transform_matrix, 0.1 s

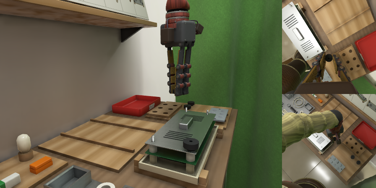R 504 -299 941, 0 1 -100, 41 -91 -1, 24. Camera 705 248 1056, -16 -96 -22, -98 18 -3
matrix: 0.912 0.411 -0.001 0.504 0.411 -0.911 0.014 -0.299 0.005 -0.013 -1.000 0.941; gripper: 0.024

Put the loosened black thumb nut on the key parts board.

matrix: 0.998 -0.069 -0.010 0.476 -0.069 -0.998 0.004 -0.344 -0.010 -0.004 -1.000 0.938; gripper: 0.021
